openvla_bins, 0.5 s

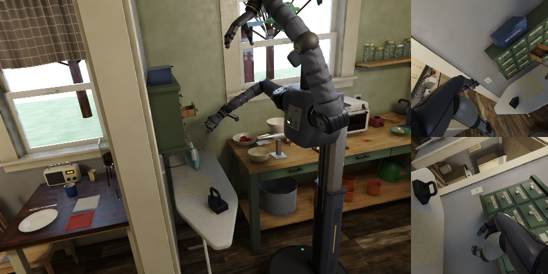R 22 -32 1709, -55 81 19, -34 -1 -94, 12, tips 15 28 125, 15 66 126, 7 44 74, -10 40 66, -21 39 59. L 156 -425 1192, 10 93 36, 98 -16 14, 96, tips 15 12 123, 21 -106 124, 4 -106 125, -13 -107 122, -28 -104 102. Camera 1794, -10 -93 -36

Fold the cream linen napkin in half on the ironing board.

121 150 129 114 200 132 32 128 128 128 128 128 128 128 128 128 128 128 128 128 128 128 128 128 128 128 128 128 255 128 128 128 128 128 128 128 128 128 128 128 128 128 128 128
